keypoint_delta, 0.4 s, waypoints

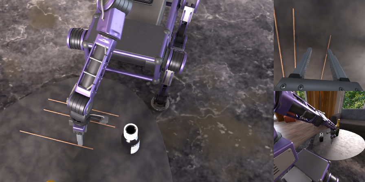R -151 1540 749, -4 100 0, -20 -1 -98, 45. Camera 1971, 3 85 53, 100 -3 0

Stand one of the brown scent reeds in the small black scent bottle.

R506508504459497534480496463
